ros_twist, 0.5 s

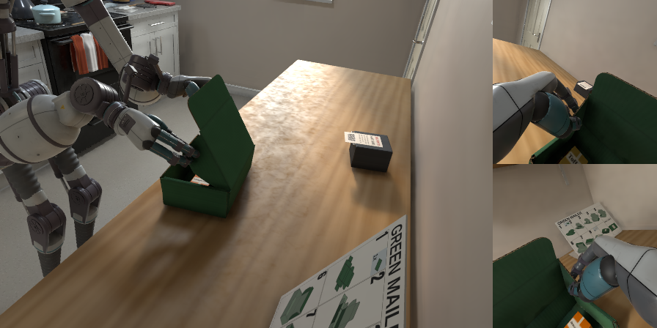R 727 -175 1012, 72 44 -54, 60 -79 15, 2, tips 20 46 153, 30 74 156, 6 65 154. L 698 55 1012, 80 -26 -54, -39 -91 -14, 3, tips 22 -50 152, 30 -78 155, 5 -69 154. Base. Camera 1087 -781 1416, -29 80 -52, 92 38 7

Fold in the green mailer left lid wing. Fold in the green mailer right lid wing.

right_twist: {linear: {x: -0.025, y: -0.005, z: -0.043}, angular: {x: 0.03, y: -0.17, z: 0.00}}
right_gripper: {position: 0.000}
right_thumb: {thumb_x: 0.000, thumb_y: 0.000, thumb_z: 0.000}
right_index: {index_x: 0.000, index_y: 0.000, index_z: 0.000}
right_middle: {middle_x: 0.000, middle_y: 0.000, middle_z: 0.000}
left_twist: {linear: {x: -0.026, y: -0.003, z: -0.042}, angular: {x: 0.02, y: -0.17, z: 0.00}}
left_gripper: {position: 0.000}
left_thumb: {thumb_x: 0.000, thumb_y: 0.000, thumb_z: 0.000}
left_index: {index_x: 0.000, index_y: 0.000, index_z: 0.000}
left_middle: {middle_x: 0.000, middle_y: 0.000, middle_z: 0.000}
cmd_vel: {linear: {x: 0.000, y: 0.000}, angular: {z: 0.000}}
